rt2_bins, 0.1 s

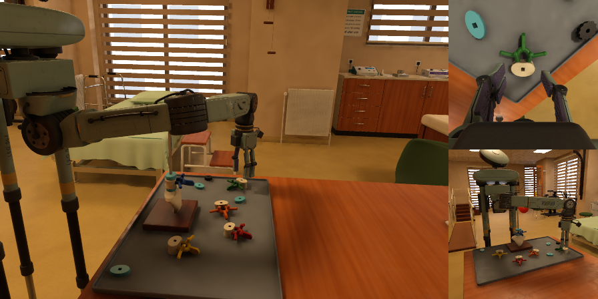R 643 398 70, 0 0 -100, -80 60 0, 62. Base. Camera 874 -642 501, -26 91 -32, 96 29 2

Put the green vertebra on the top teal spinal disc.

0 128 128 127 128 128 128 123 128 128 128
